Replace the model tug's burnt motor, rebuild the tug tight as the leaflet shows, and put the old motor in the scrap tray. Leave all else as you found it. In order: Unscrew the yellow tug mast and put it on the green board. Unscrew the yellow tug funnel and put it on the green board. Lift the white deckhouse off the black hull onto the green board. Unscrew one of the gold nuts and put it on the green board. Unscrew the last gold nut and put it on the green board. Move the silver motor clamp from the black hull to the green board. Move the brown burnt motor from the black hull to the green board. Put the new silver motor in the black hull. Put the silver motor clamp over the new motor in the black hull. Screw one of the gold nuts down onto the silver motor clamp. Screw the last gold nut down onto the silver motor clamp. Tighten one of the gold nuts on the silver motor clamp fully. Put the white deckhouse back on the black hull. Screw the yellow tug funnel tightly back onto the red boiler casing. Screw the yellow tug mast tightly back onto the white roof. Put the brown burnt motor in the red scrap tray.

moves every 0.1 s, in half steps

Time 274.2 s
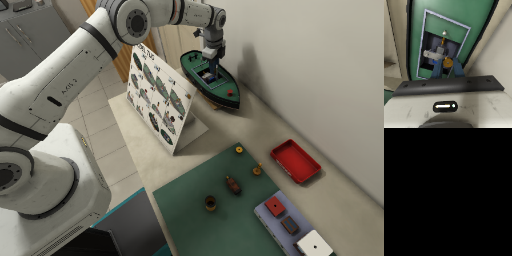C555 R515647433500600500559500581029e458550368

R498500501500500500500
hold
hold
hold
hold
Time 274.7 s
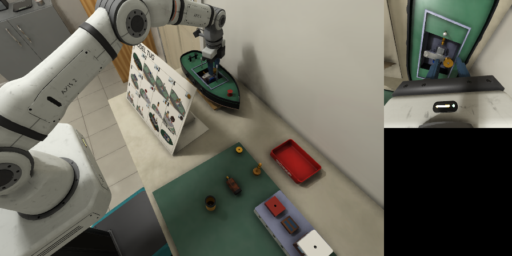C555 R514647433500600500559500581040e458551369

R500484500
R500464500
R499432498
R500410494500498500500
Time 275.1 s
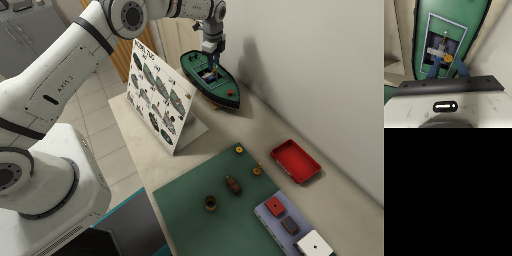C555 R515638433500600500559500581040e457546368

R505402479500490500500
R507414457500480500500
R513436427500468500500
R519458403500456500500
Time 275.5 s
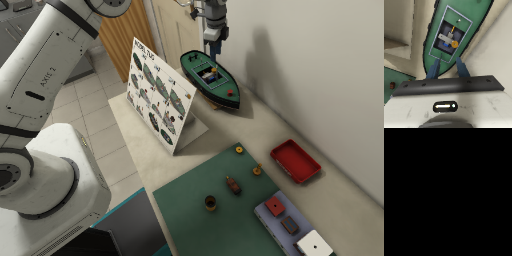C555 R516623424500600501547499588040e456531361

R522480389500450500500
R522496384498448501500
R520506385498446501500
R520512385500446500500
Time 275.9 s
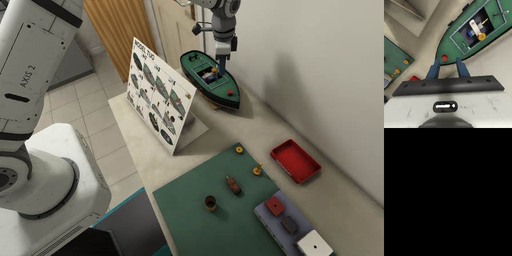C555 R521621398500600501507499600040e457518348

R522514384500448500500
R523516386500448500500
R521518387498446501500
R521520387498446501500
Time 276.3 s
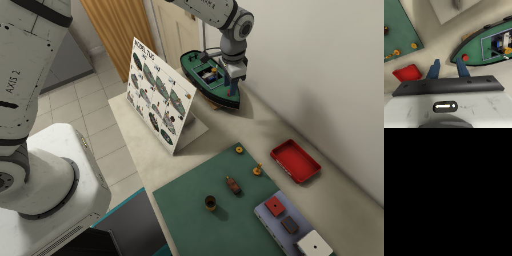C555 R525625375499600500470499595040e460512337

R521524387499448498500
R520528390499448498500
R519538392500450500500
R520546396500452500500
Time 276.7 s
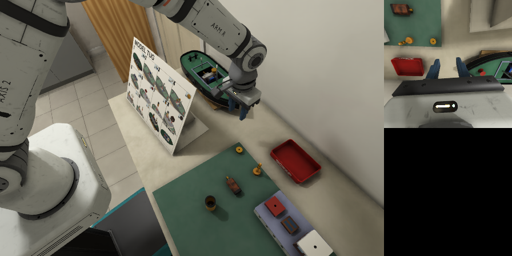C555 R529632352500600501438499578040e464510326

R518564407500458500500
R514580424497464499500
R508594454497478499500
R503596480500490500500
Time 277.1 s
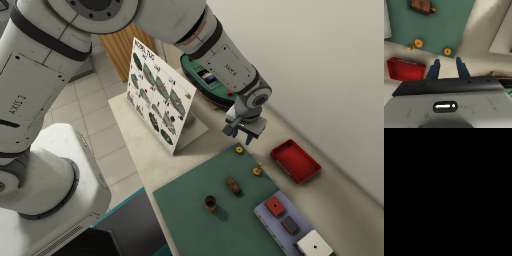C555 R531649339500600500422500563040e472517320

R500576496
R502550499
R500522500499500498500
R500508500
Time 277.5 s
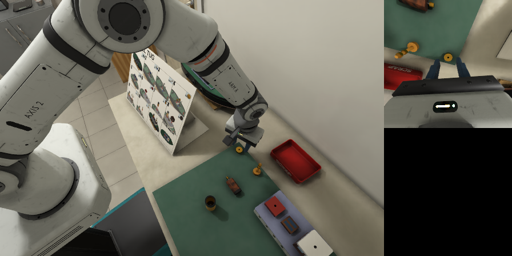C555 R531658338500600500422500563040e477525321

hold
hold
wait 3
R498510501
R498522501
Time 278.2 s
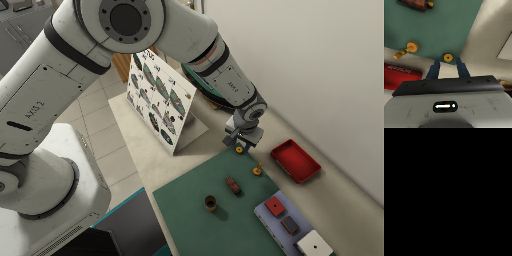C555 R531659338500600500422500563040e477525322

R498532501
R501536502
R501530502
R500520500
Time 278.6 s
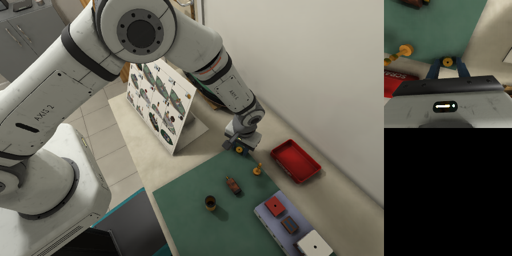C555 R531666339500600500422500563040e480530323

R500508500
hold
hold
R500500500500500500476
hold
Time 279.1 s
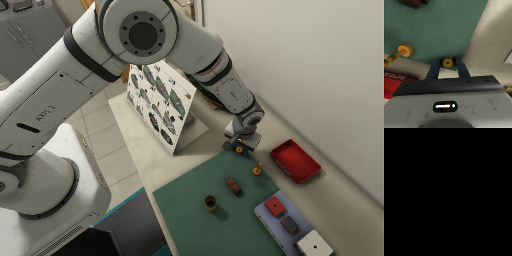C555 R531667339500600500422500563040e480531323

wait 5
R499500498500500500490
hold
hold
R500500500
hold
hold
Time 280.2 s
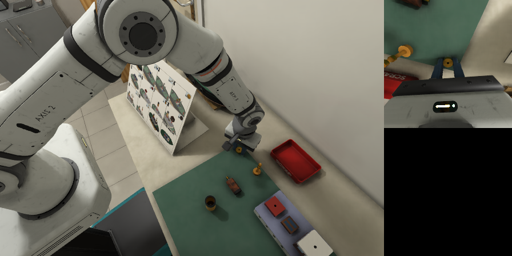C555 R531667339500600500422500563023e480531323

R500486500
R498472505500496500500
R492454524500480500500
R484444547500460500500
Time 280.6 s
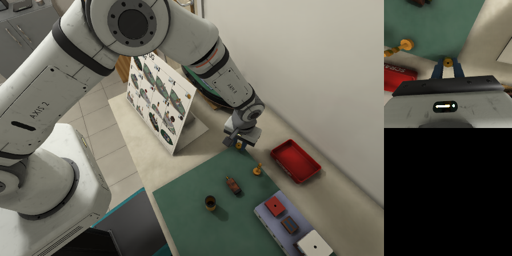C555 R530662340500600500419500558023e478527323

R476436567500442500500
R472432577500432500500
R470430584500426500500
R472432588500424500500
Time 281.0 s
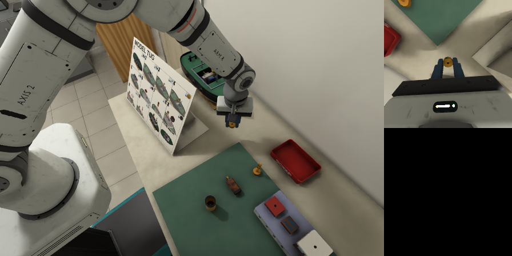C555 R525646358500600500400500509023e470519330

R471438592501422502500
R467446594501420502500
R467454598502416499500
R466460601502412499500
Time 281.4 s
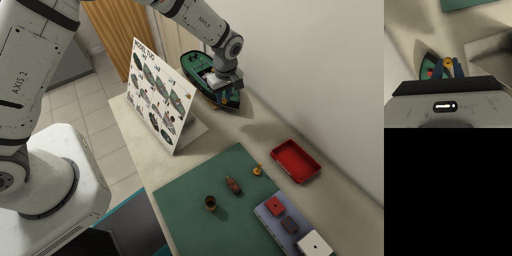C555 R519637375500600500409500459023e461514338

R465470603500410500500
R465478603501408502500
R464488606501408502500
R464496608502408499500
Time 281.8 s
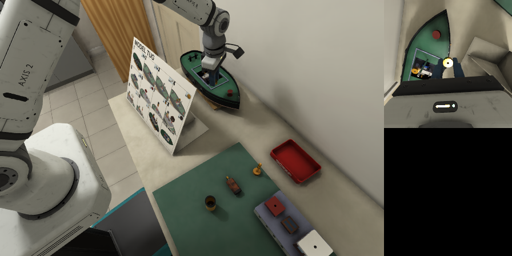C555 R511632400500600499460499408023e456517349

R464506608502408499500
R465514605502408499500
R468522596503416501500
R472530584503428501500
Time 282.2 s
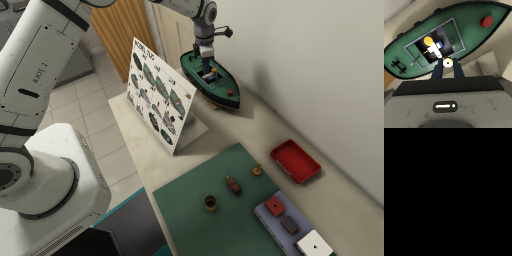C555 R505635419500600500515500401023e452526360

R482534554502452499500
R490532525500476500500
R498518505
hold
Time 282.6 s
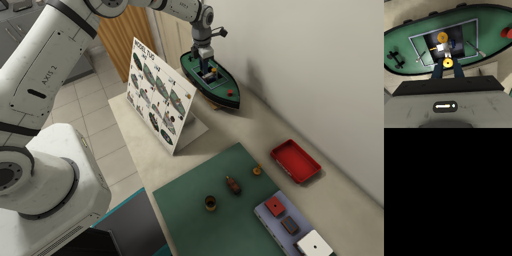C555 R503641426499600500537500407023e452533365

hold
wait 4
R500502500
R501506497
R501508497502500499500
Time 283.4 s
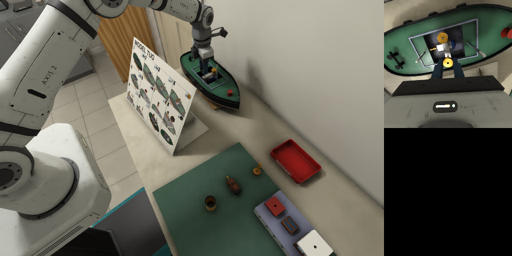C555 R503641426499600500536500407023e452533365

R502508499
R500508500
R500510500
R499510498
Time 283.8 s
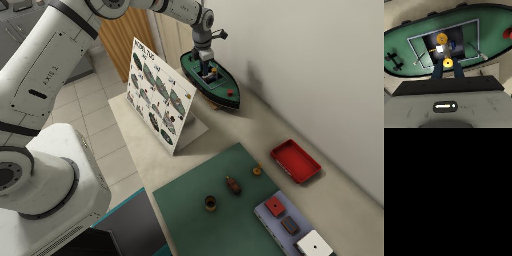C555 R503643426500600501536501407023e453534365

R499510498
R500510500
R500498500
hold
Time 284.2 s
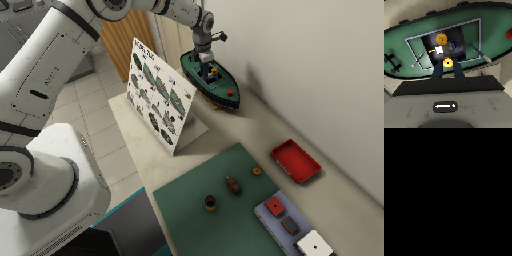C555 R503645426500600501536501407023e453535366

hold
hold
hold
hold
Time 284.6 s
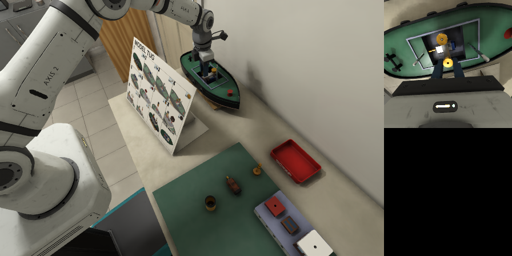C555 R503644426500600501536501407023e453534366

hold
R500502500
R500504500
R499504498
R500504500
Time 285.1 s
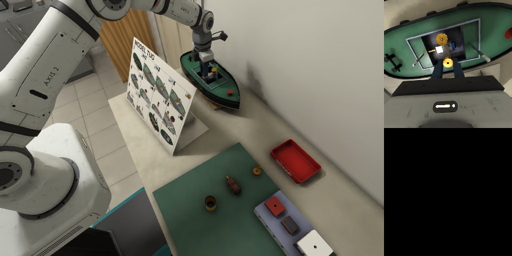C555 R503645426500600501536501407023e453535366

R500502500
R500502500
R500504500
R500504500
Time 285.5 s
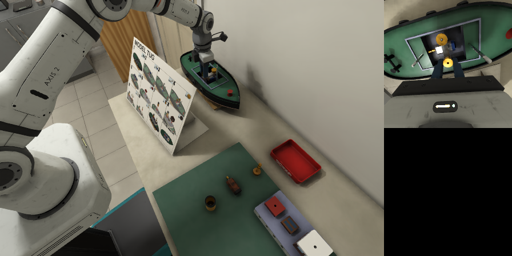C555 R503645426500600501536501407023e453535366

R500504500
R500504500
R500504500
R502504499
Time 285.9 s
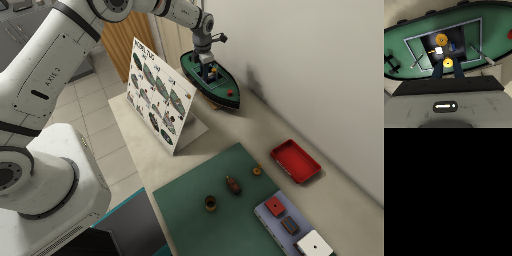C555 R503647426500600500536500407023e453536366

R502502499
R502504499
hold
hold
hold
R500504500
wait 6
R501504497
hold
R497504499
hold
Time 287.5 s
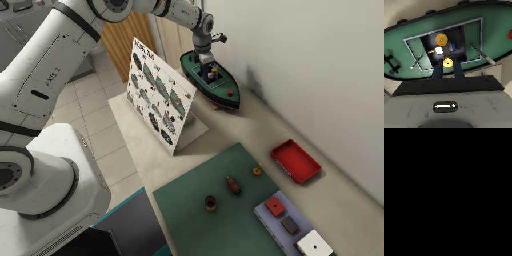C555 R503647426500600501536501407023e453536366

R498504501
hold
R499504503
hold
R501504502
R503504503
hold
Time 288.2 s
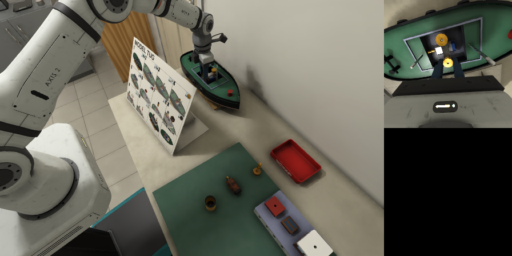C555 R503647426500600500536500407023e453536366

R503504501
R504504500
R504504499
R503504497
R501504497
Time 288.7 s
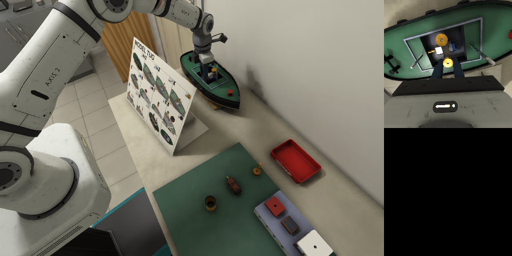C555 R503647426500600501536501407023e453536366

R499504496
hold
R497504497500502500500
hold
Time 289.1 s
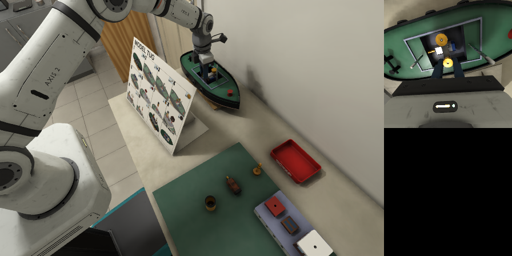C555 R503647426500600501536501407023e453536366

R498504494498500501500
R495504493
R493506494
R492506495
R492506495498500501500
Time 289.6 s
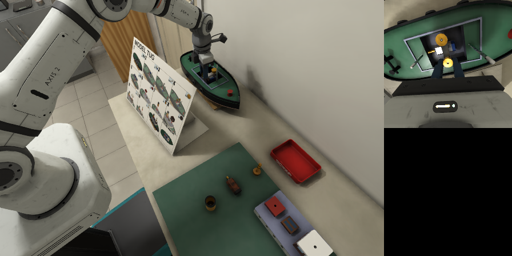C555 R503647426501600501536501407023e453535366

R492506497
R495506498500500500500
R496504500
R498502501
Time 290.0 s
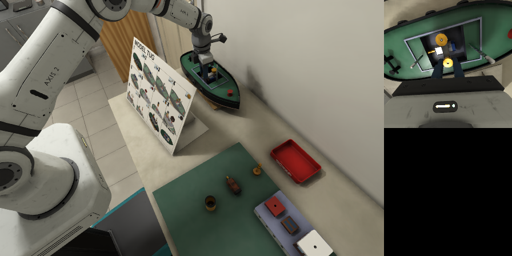C555 R503647426501600501536501407023e453535366

R501500502
R501498502
R501500502
R503502501500502500500
hold
